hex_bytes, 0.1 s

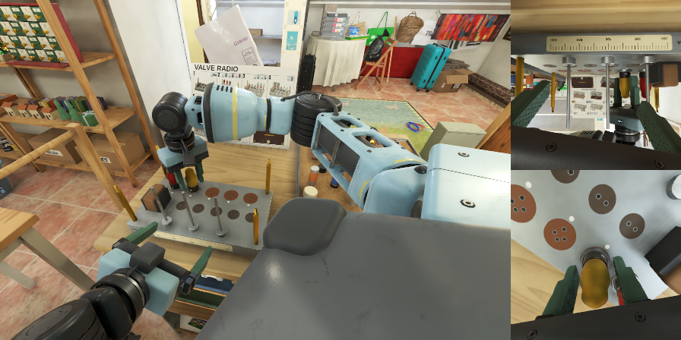R -180 411 439, 1 100 0, -76 0 -65, 44. L -146 367 225, 21 45 87, -92 -20 33, 110. Base. Head -55 40. Camera 1321, 0 64 77, 100 0 0

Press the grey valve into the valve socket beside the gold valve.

7FB7FC7688008008009A4800800800800800800000800800800800800
